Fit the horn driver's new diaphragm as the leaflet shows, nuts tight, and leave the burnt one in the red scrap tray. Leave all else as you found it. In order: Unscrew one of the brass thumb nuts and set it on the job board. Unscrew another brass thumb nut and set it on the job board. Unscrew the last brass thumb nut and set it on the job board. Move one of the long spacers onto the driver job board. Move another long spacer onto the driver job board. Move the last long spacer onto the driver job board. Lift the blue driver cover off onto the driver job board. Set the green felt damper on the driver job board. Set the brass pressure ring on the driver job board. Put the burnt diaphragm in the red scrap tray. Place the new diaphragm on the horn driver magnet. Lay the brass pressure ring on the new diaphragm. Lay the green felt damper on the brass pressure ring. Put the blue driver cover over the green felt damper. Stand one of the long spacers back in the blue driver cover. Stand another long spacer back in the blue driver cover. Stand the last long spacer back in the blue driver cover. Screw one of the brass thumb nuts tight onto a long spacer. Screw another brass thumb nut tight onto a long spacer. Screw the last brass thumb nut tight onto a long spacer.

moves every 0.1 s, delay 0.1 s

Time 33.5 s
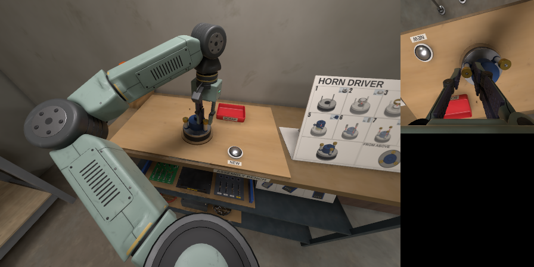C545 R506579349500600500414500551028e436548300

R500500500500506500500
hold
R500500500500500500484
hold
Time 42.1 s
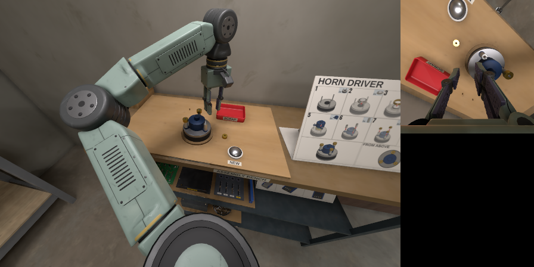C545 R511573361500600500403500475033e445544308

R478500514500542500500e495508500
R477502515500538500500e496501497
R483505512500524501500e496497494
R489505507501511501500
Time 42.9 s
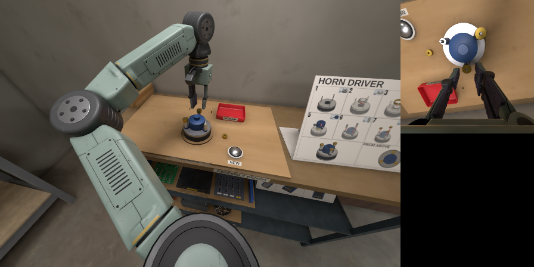C545 R499575369500600500407500538033e442546306

hold
R500508500500499500500
R500515501
R500514501500499500500
R500508500
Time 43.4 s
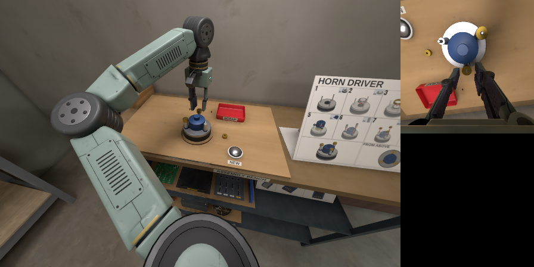C545 R500579369500600500407500537033e441548307

R500504499
hold
hold
R500500500500500500479
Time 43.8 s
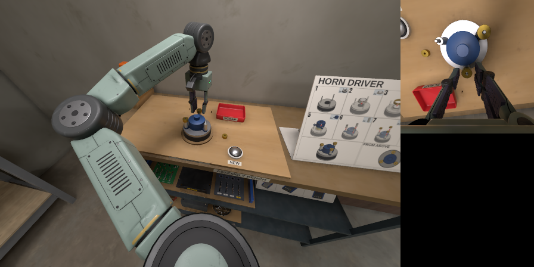C545 R500581369500600500407500536033e441549306

hold
hold
hold
hold
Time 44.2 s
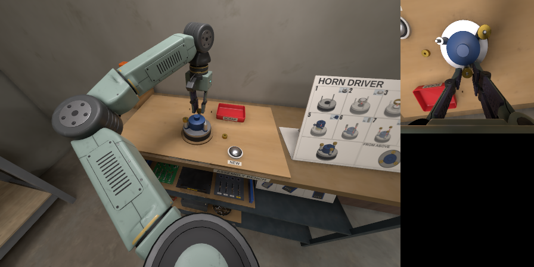C545 R500581369500600500407500536021e441549307

hold
hold
hold
hold
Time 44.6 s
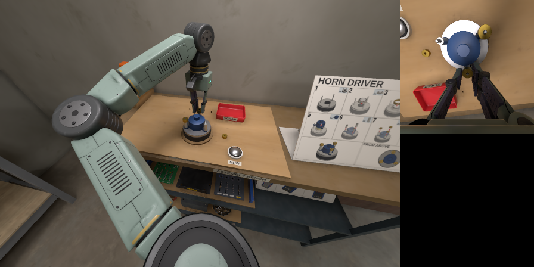C545 R500581369500600500407500536020e441549307

hold
R498500501500488500500
R498500501500473500500
R499500501500459500500
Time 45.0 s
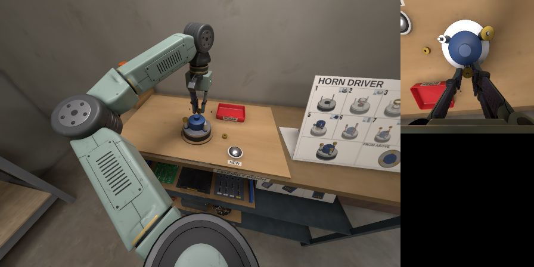C545 R500581369500600500402500519020e441547306

R499499501500450500500
R499499500500446500500
R498499500500446500500e503480490
R499499500500446500500
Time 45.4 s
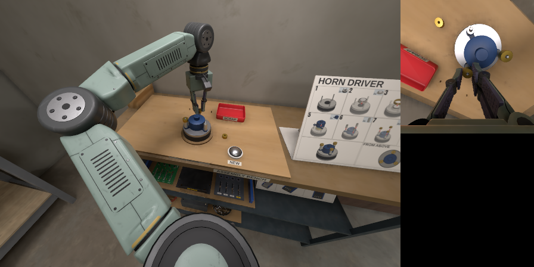C545 R500581369500600500417500444020e442540303

R499499500500445500500e501494497
R499499500500446500500e500500500
R499499500500445500500e500501501
R499499500500445500500e500499500
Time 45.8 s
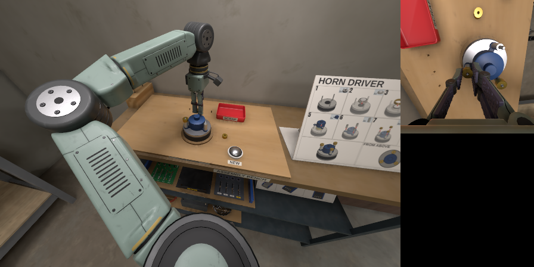C545 R500580369500600500483500401020e442539302

R499499500500445500500e500501501
R499499500500447500500e501499500
R499499500500447500500e500501501
R500499500500446500500e501500501
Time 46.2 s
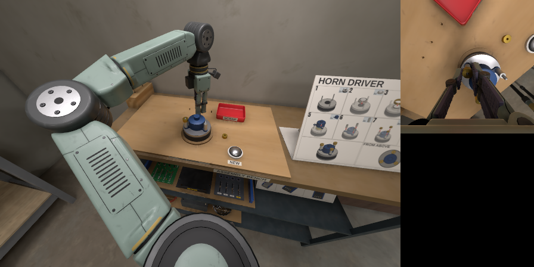C545 R500581369500600500561500420020e442539302

R500499500500445500500e501501502
R500499500500445500500
R500499500500446500500e500499500
R500499500500446500500
